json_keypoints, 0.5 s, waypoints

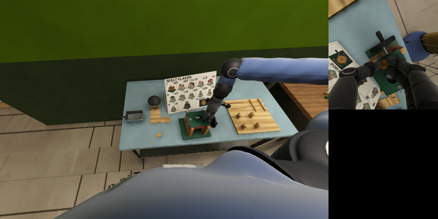R 471 -391 178, 0 0 -100, -79 61 0, 14, tips 0 -19 176, 15 16 177, -15 18 178. Base. Camera 123 -23 888, 53 -11 -84, -20 -98 0
{"arm": {"points": [471.1, -391.4, 298.3, 484.2, -401.5, 178.3, 457.6, -381.0, 178.3], "thumb": [0.0, -19.0, 176.2], "index": [15.2, 16.5, 177.1], "middle": [-15.2, 17.6, 177.8]}, "base": [0.0, 0.0, 0.000]}

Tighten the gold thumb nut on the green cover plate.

{"arm": {"points": [469.7, -391.8, 296.8, 472.3, -401.8, 176.9, 467.0, -382.5, 176.8], "thumb": [0.0, -15.5, 175.2], "index": [15.2, 14.6, 176.6], "middle": [-15.2, 14.3, 176.9]}, "base": [0.1, 0.0, 0.000]}
